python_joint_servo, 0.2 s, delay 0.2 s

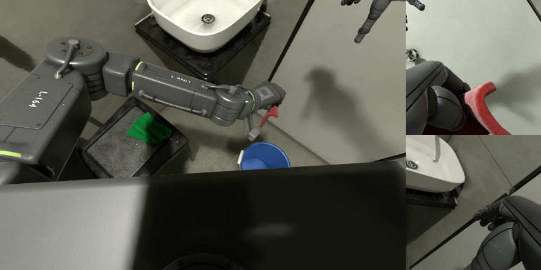R joints 132 89 -117 126 -109 66 -139, 469 -355 1013, 14 0 -99, 99 0 14, 81, tips 13 -10 103, 18 89 104, 3 89 105, -11 90 102, -24 88 86. L joints 75 6 -106 109 7 -42 80, 366 -224 831, 16 -42 -89, -41 79 -45, 0, tips 1 -51 94, 17 -35 102, 4 -56 107, -12 -52 103, -24 -43 92. Torso joints 639. Camera 110 -6 1283, 37 -2 -93, -6 -100 0
right.servo_j([2.312, 1.552, -2.046, 2.191, -1.895, 1.149, -2.433])
right.gripper.move(0.081)
right.move_thumb(0.013, -0.010, 0.103)
right.move_index(0.018, 0.089, 0.104)
right.move_middle(0.003, 0.089, 0.105)
right.move_ring(-0.011, 0.090, 0.102)
right.move_little(-0.024, 0.088, 0.086)
left.servo_j([1.303, 0.103, -1.845, 1.900, 0.117, -0.736, 1.391])
left.gripper.move(0.000)
left.move_thumb(0.001, -0.051, 0.094)
left.move_index(0.017, -0.035, 0.102)
left.move_middle(0.004, -0.056, 0.107)
left.move_ring(-0.012, -0.052, 0.103)
left.move_little(-0.024, -0.043, 0.092)
torso.move(0.639)

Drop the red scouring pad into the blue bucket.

right.servo_j([2.311, 1.551, -2.046, 2.192, -1.896, 1.148, -2.431])
left.servo_j([1.340, -0.182, -1.835, 1.571, 0.348, -0.407, 1.109])
left.move_thumb(0.016, -0.066, 0.086)
left.move_index(0.016, -0.023, 0.094)
left.move_middle(0.004, -0.041, 0.100)
left.move_ring(-0.010, -0.043, 0.100)
left.move_little(-0.023, -0.043, 0.091)
